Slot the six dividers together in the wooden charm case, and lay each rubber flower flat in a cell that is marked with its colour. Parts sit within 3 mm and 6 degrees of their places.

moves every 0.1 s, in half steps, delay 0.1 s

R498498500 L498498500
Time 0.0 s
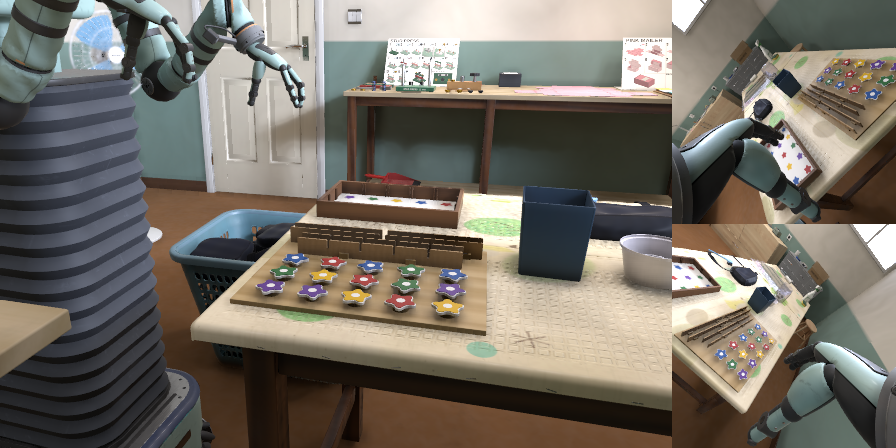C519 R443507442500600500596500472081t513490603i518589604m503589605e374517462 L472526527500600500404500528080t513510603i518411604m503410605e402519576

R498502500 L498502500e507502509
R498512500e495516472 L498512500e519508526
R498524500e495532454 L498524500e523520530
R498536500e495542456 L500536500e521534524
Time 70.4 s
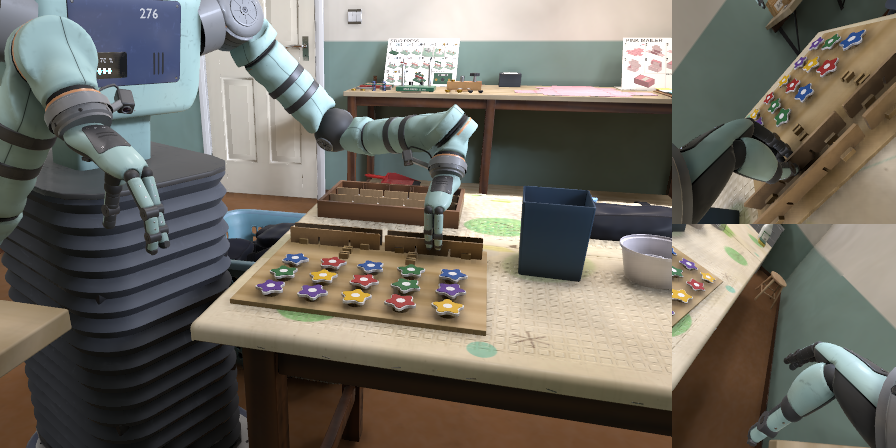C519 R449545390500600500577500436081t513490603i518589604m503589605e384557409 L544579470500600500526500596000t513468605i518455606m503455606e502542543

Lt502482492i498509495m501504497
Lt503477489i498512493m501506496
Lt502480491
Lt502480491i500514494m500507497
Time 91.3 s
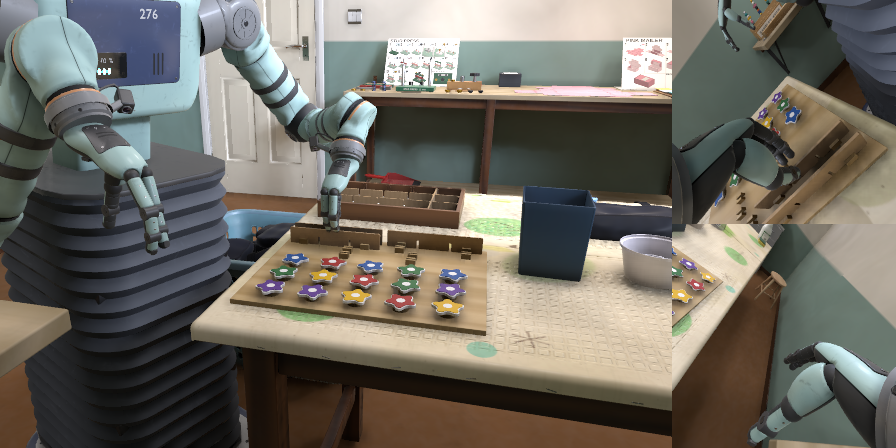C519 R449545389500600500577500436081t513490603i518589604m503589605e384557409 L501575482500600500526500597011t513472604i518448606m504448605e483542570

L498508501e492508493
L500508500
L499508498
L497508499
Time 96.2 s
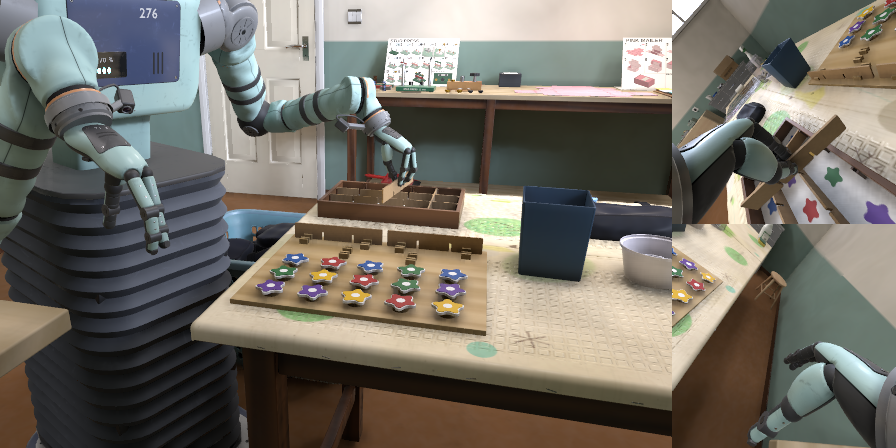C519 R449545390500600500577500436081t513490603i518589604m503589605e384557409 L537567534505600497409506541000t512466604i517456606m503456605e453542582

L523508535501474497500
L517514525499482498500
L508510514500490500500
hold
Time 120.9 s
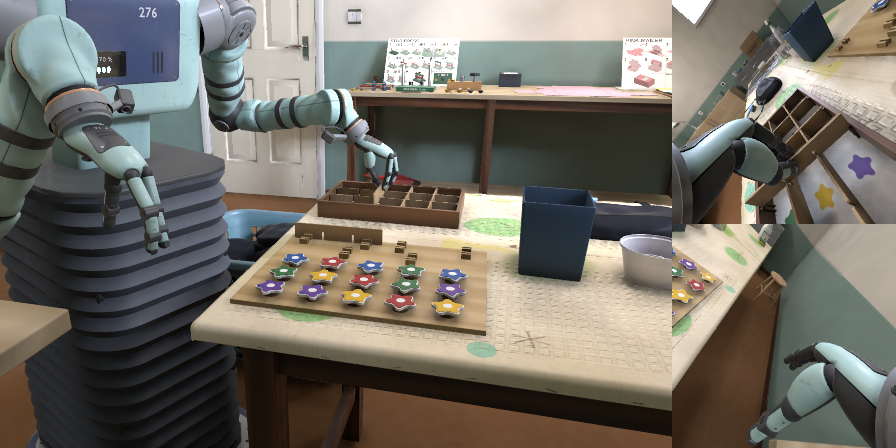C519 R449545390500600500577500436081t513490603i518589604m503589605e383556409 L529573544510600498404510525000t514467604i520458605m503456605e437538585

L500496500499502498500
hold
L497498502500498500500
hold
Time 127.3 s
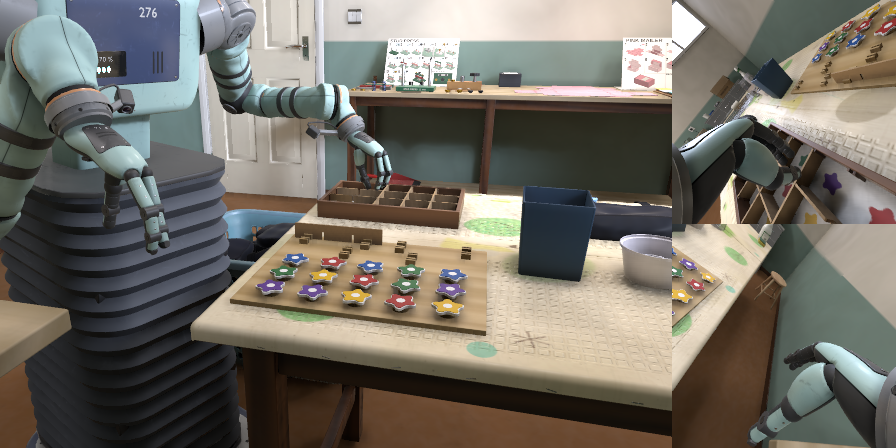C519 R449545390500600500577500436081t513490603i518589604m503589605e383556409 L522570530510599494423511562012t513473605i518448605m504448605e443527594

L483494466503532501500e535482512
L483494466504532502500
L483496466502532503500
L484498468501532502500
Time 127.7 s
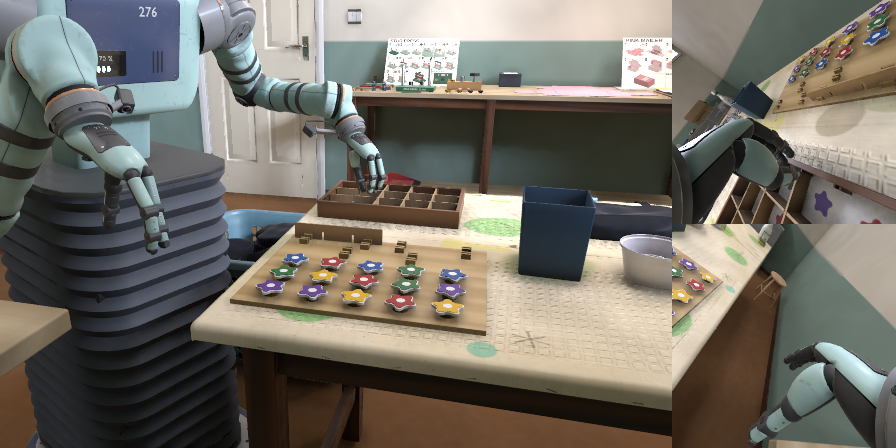C519 R449545390500600500577500436081t513490603i518589604m503589605e383556409 L518569522507600495440508580012t513473605i518448605m504448605e452523597

L486496467503532501500
L486494467503532501500
L485496465501530502500e546492496
L483496466501530502500
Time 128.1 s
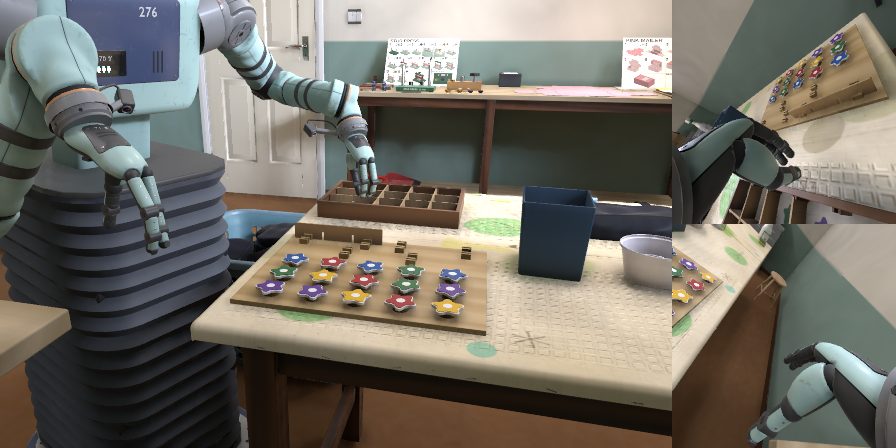C519 R449545390500600500577500436081t513490603i518589604m503589605e383556409 L515569515505600495461506592012t513473605i518448605m504448605e462520597

L483496466503532501500
L483496466504532502500
L483496466502532503500
L483496466501532502500e547500482
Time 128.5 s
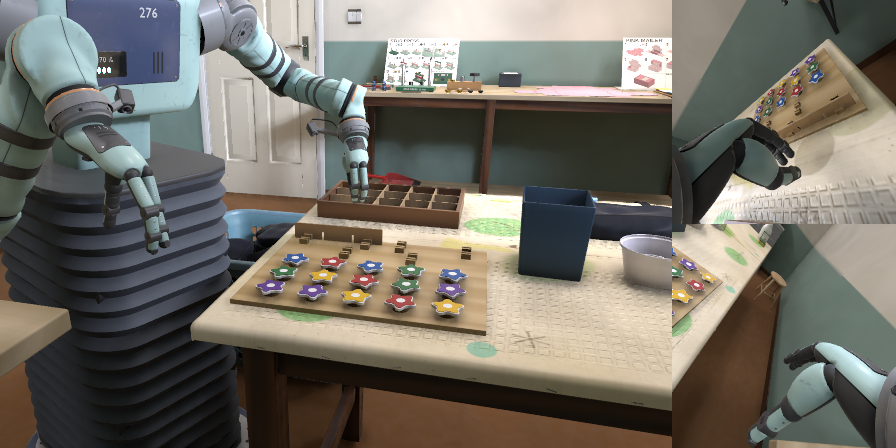C519 R449545390500600500577500436081t513490603i518589604m503589605e384556409 L512569508503600497481504598012t513473605i518448605m504448605e471518596

L485496465503530501500
L485496465503530501500
L485496465501532502500
L483496466502532503500
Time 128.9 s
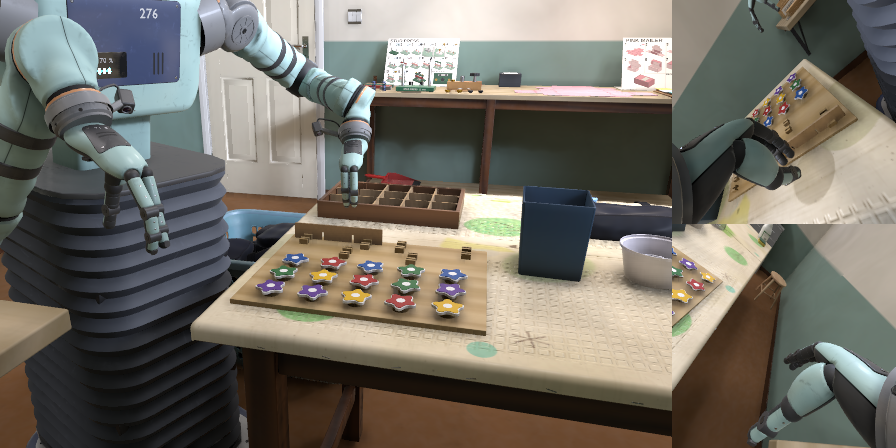C519 R449545390500600500577500436081t513490603i518589604m503589605e384557409 L508569500501600498508502600012t513473605i518448605m504448605e484518590

L482500464504528502500
L482508460501524502500
L482512460500516500500
L483514466e508534470
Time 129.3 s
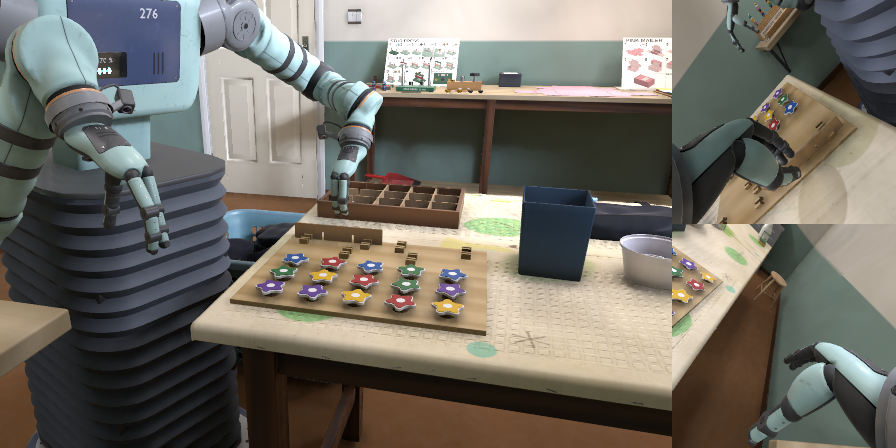C519 R449545390500600500577500436081t513490603i518589604m503589605e384557409 L505571491500600500526500597012t513473605i518448605m504448605e492521583

L489512476500502500500
hold
hold
hold
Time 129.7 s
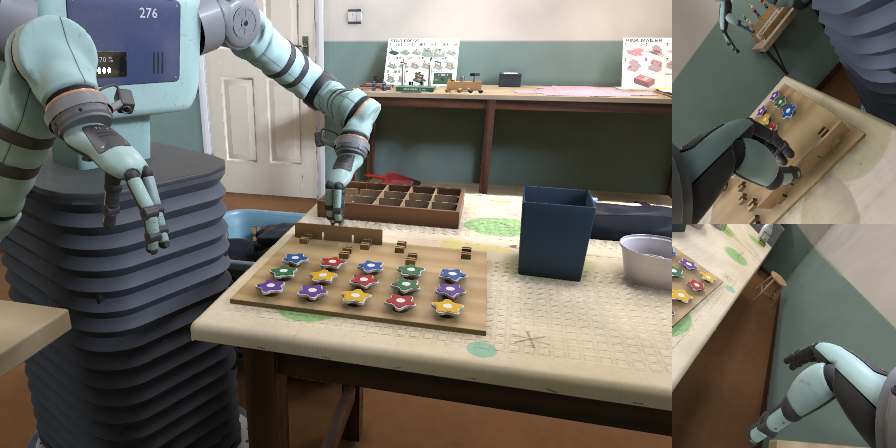C519 R449545390500600500577500436081t513490603i518589604m503589605e384557409 L503573488500600500527500596012t513473605i518448605m504448605e493525580

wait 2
L497498499
L497504499
L497508499
L497506499
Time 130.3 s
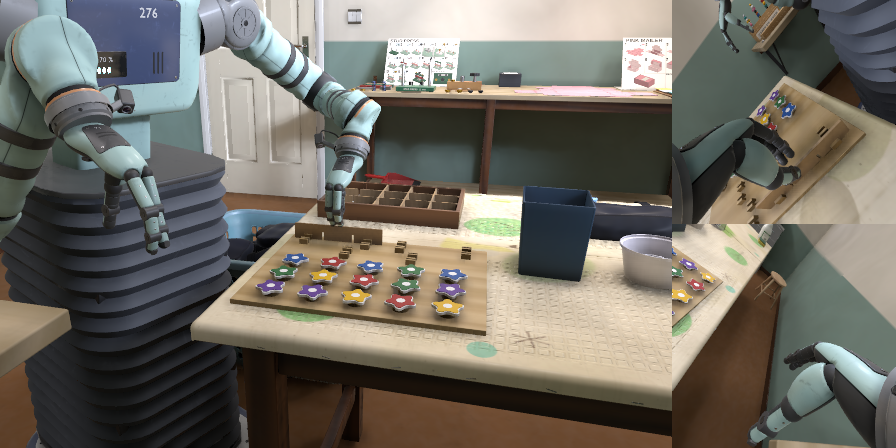C519 R449545390500600500577500436081t513490603i518589604m503589605e384557409 L503575488500600500527500596012t513473605i518448605m504448605e492526580

L496506500
L497506499500498500500
L497508499
L497508499
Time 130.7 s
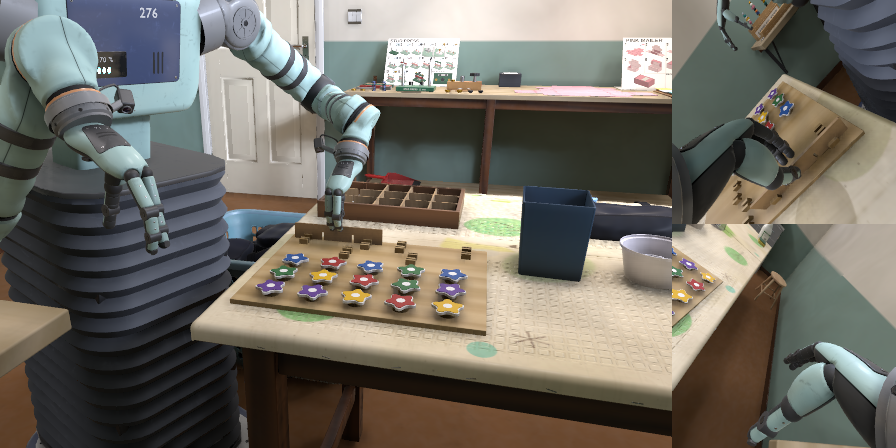C519 R449545390500600500577500436081t513490603i518589604m503589605e384557409 L503577488500600500526500597012t513473605i518448605m504448605e491527579

L496508500
L496506500
hold
hold
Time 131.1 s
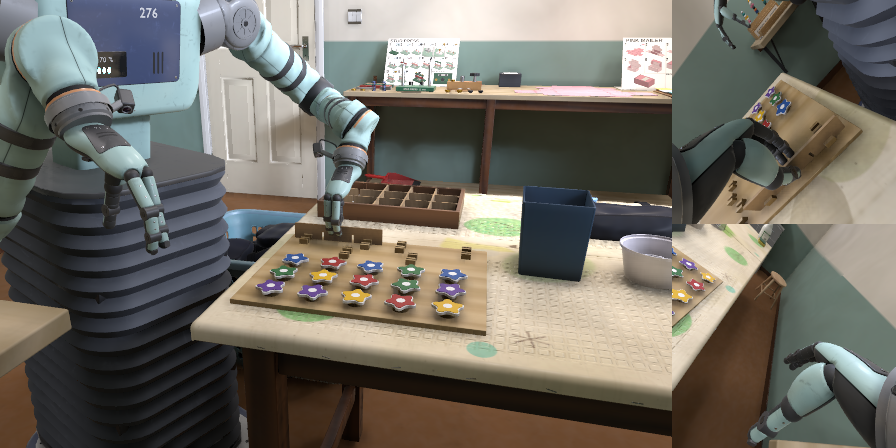C519 R449545390500600500577500436081t513490603i518589604m503589605e384557409 L503578488500600500526500597012t513473605i518448605m504448605e490528579

hold
Lt500495500i499504500m499504500
hold
Lt500495500i500505500m500504500
Lt500495500i500505500m500505500
Lt500495500i500505500
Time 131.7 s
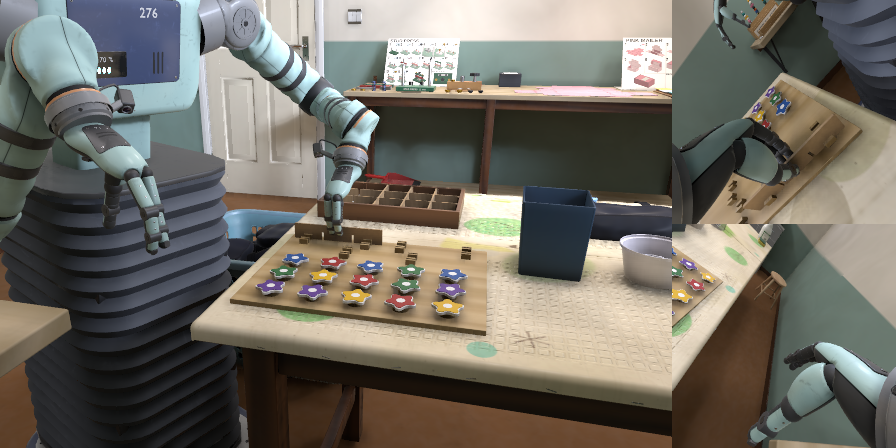C519 R449545390500600500577500436081t513490603i518589604m503589605e384557409 L503578488500600500526500597002t513468605i518453605m503453605e490528579

Lt500500499i500505500
Lt501491497i500504498m500502499
Lt502483492i499509495m501504497
Lt503477489i499512493m501506496
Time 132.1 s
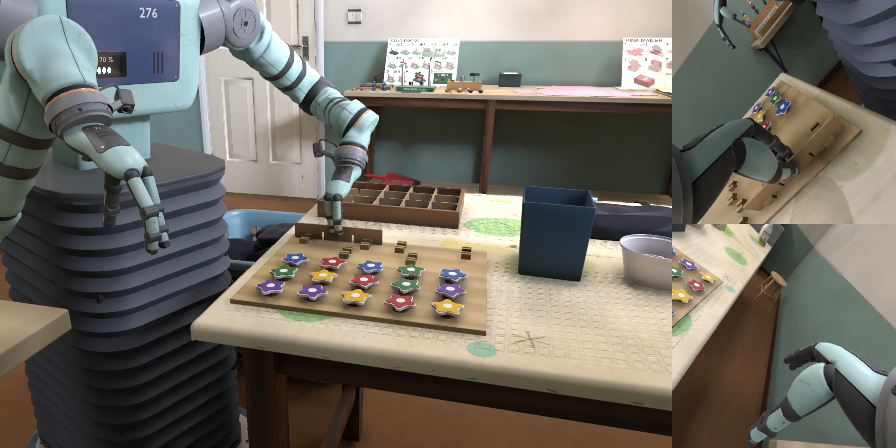C519 R449545390500600500577500436081t513490603i518589604m503589605e384557409 L503578488500600500526500597000t513467605i518455606m503455605e490528579

Lt502479490
Lt502480491
Li497513494
hold
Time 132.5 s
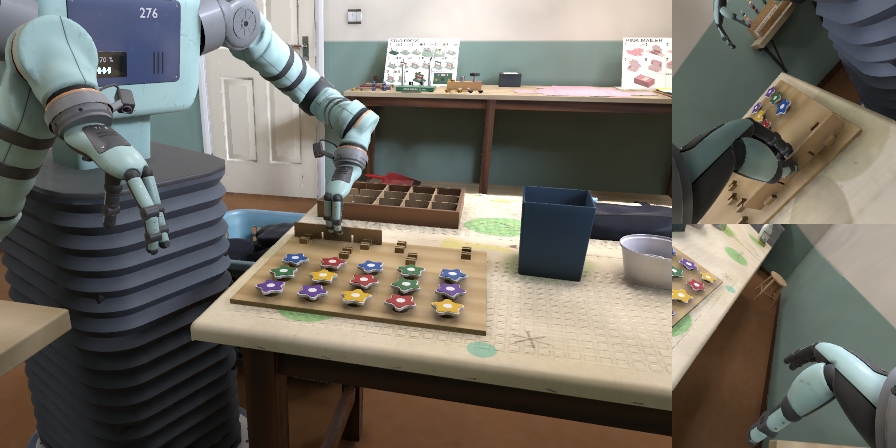C519 R449545390500600500577500436081t513490603i518589604m503589605e384557409 L503578488500600500526500597000t513465604i519455605m504455605e490528579

L498494501
L500490500
L500484500
L497478499
L497470499
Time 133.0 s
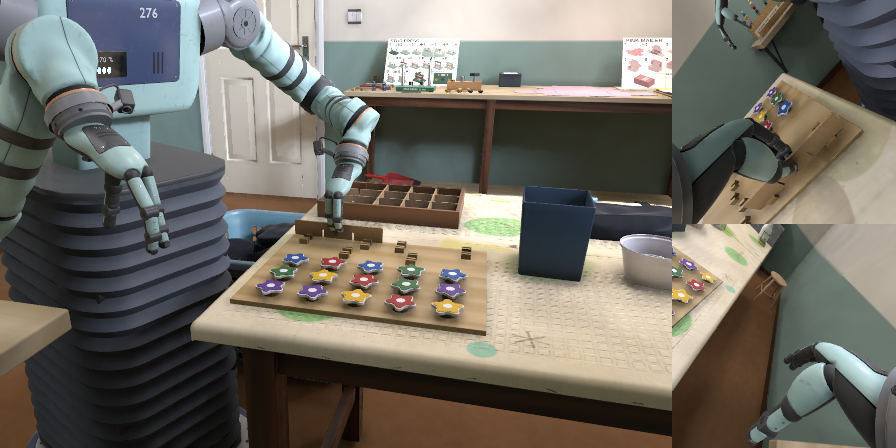C519 R449545390500600500577500436081t513490603i518589604m503589605e384557409 L503576488500600500526500597000t513465604i518455605m504454605e492526580

L499464498
L500464504e507484505
L502466515500498500500
L504474528500488500500
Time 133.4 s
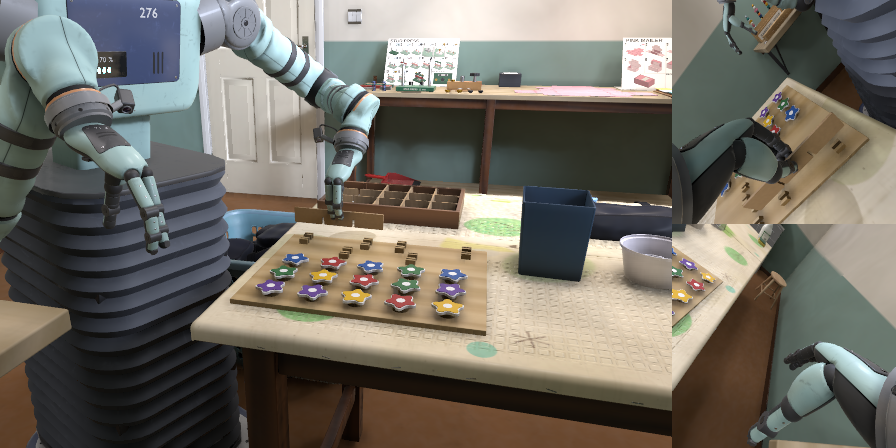C519 R449545389500600500577500436081t513490603i518589604m503589605e383556409 L503569489500600500526500597000t513465604i518455605m504454605e493522582

L503484537497476499500
L504492544497468499500
L505496545500464500500
L504498544499464498500
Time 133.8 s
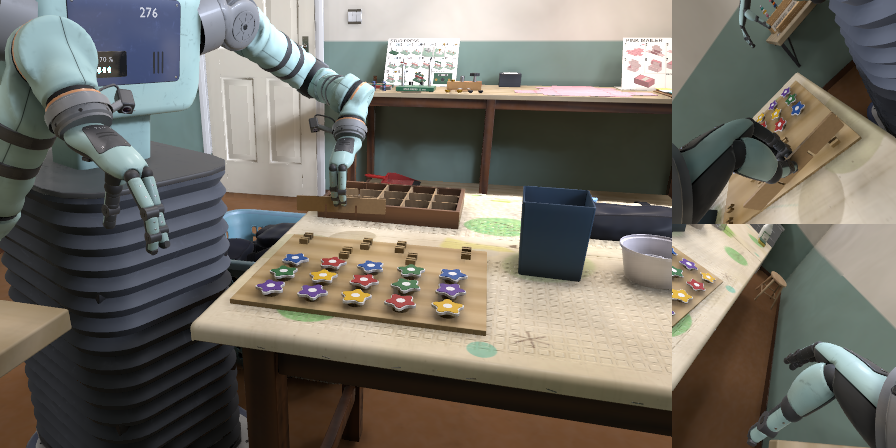C519 R449545390500600500577500436081t513490603i518589604m503589605e383556409 L505567497500600499506501600000t513465604i518455605m504454605e484517591

L506500543499464498500e436502530
L507498544499464498500
L505498545499464498500
L504498544499466498500
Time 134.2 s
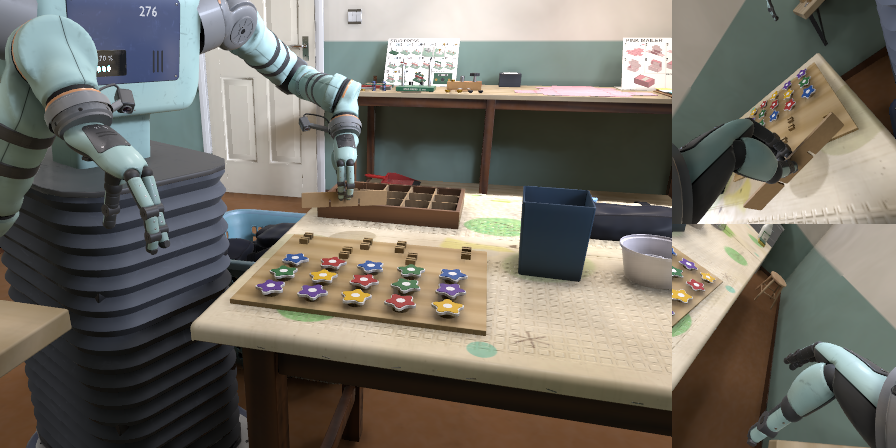C519 R449545390500600500577500436081t513490603i518589604m503589605e383556409 L507567507501600497479503598000t513465604i518455605m504454605e469517597

L505498545499466498500
L505498545499464498500
L504498544499464498500
L504498544499464498500e436514500
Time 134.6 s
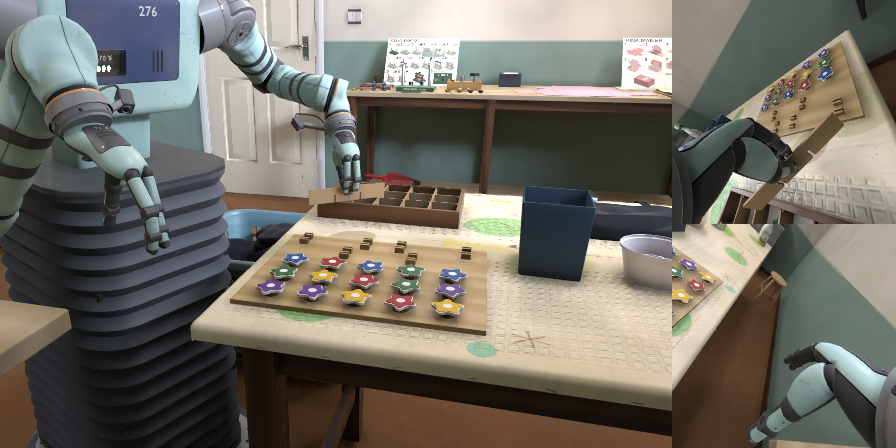C519 R449545390500600500577500436081t513490603i518589604m503589605e383556409 L508567517503600497453504588000t513465604i518455605m504454605e455517600

L505498545500464500500
L507498544500464500500
L506498543501466497500
L506498543501466497500
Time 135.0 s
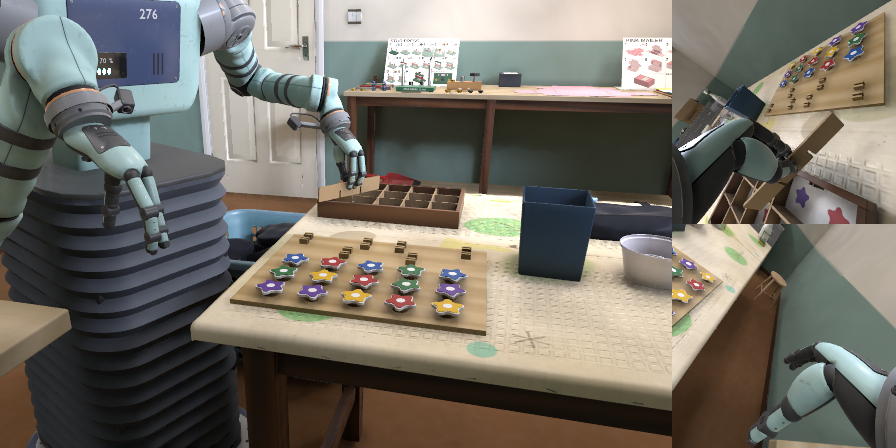C519 R449545389500600500577500436081t513490603i518589604m503589605e384557409 L510567526503600496433505574000t513465604i518455605m504454605e445519600

L506498543499464498500
L506498543499464498500e449520479
L507498544499464498500
L507498544499464498500
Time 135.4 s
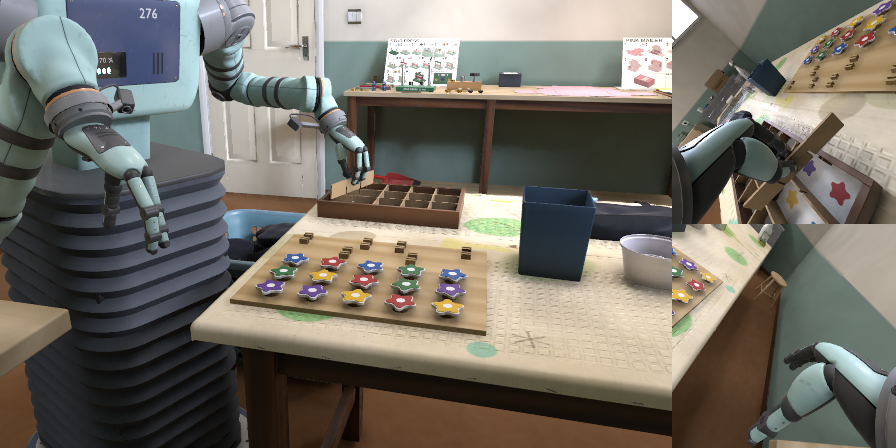C519 R449545390500600500577500436081t513490603i518589604m503589605e383556409 L512567536505600497414506551000t513465604i518455605m504454605e431522595

L506500543499466498500
L506506538500472500500
L506510531500480500500
L502508520502490499500
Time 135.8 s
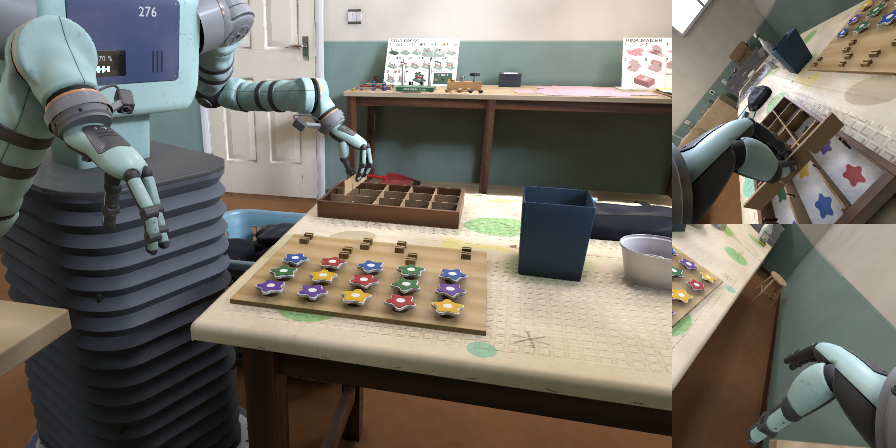C519 R449545389500600500577500436081t513490603i518589604m503589605e383556409 L514569545506600497405507529000t513465604i518455605m504454605e425526591

L499502510502496499500
L498498501
Lt503481492m500507497
hold
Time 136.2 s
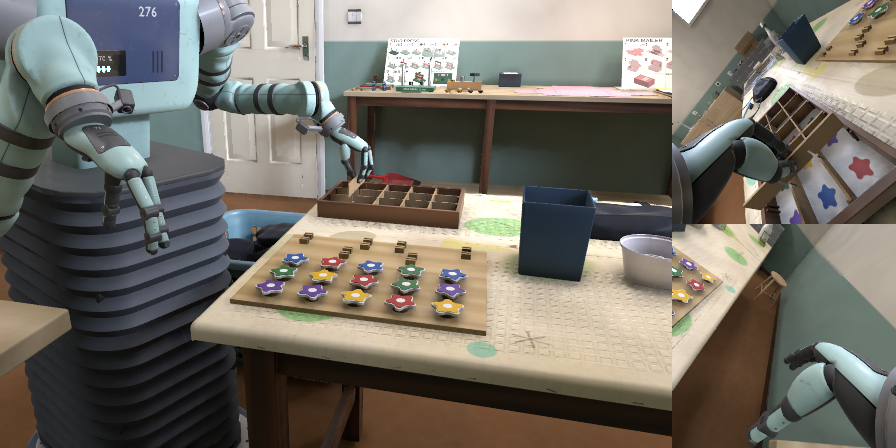C519 R449545390500600500577500436081t513490603i518589604m503589605e383556409 L514570547507600498404507526000t513465604i518455605m504454605e425526591

hold
L496500500501502497500
L495504499500504493500
L495504499502504492500
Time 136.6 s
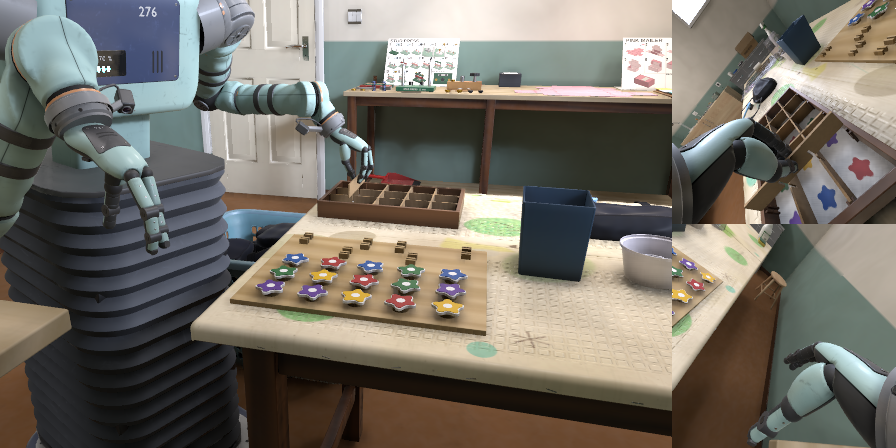C519 R449545390500600500577500436081t513490603i518589604m503589605e383556409 L514570547508600498404508527000t513465604i518455605m504455605e423526590

L494504501503504494500
L496502500504502495500
L497502499
L498502497503500498500
